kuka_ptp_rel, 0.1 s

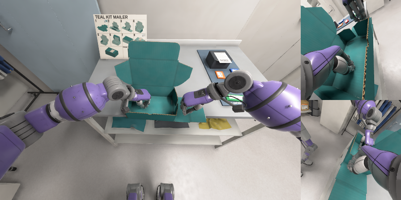R joints 51 57 -38 115 87 -70 -45, 393 -169 889, 0 0 -100, 12 99 0, 0, tips 17 51 121, 22 56 126, 6 46 123, -12 51 122. L joints 68 39 -67 107 52 -55 0, 459 37 837, 5 3 -100, -50 87 0, 0, tips 15 -46 123, 23 -50 124, 5 -47 123, -10 -43 56. Torso joints 452. Base. Head 0 54. Camera 149 0 1327, 58 0 -81, 0 -100 0

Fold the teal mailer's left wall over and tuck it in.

R: PTP_REL {A1 0.29, A2 -0.38, A3 -0.16, A4 -0.13, A5 -0.23, A6 -0.18, A7 0.23}
